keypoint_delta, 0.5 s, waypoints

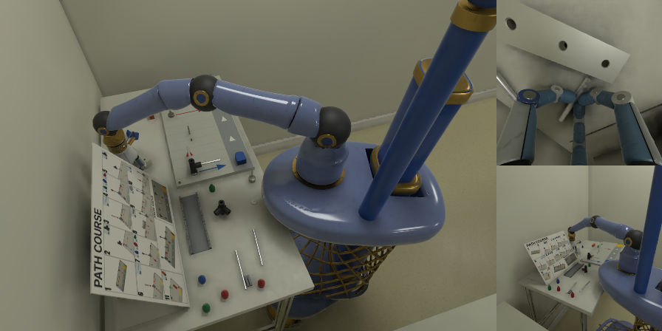R -421 867 683, 1 100 1, 70 0 -72, 4, tips 0 -15 133, 6 4 134, -7 4 133. Base. Camera 868, -1 77 64, 100 1 0

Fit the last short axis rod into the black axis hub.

R500498500494500506505500494t500520485i477487474m522487475 B500500500
